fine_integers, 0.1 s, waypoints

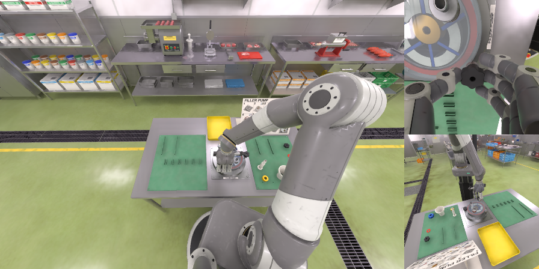R 388 221 120, 0 0 -100, -92 -39 0, 31, tips 0 -27 176, 30 20 177, 0 28 178, -30 18 176. Base. Camera 8 187 911, 55 25 -80, 41 -91 0
38836,22136,11977,-26214,17297,-24,3118,0,-2677,17556,3034,1987,17676,0,2771,17801,-3034,1846,17629,0,0,0

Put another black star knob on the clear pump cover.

38938,22173,11840,-26239,17348,69,1732,0,-1937,17341,3034,1977,17681,0,1406,17392,-3034,1837,17635,12,0,4
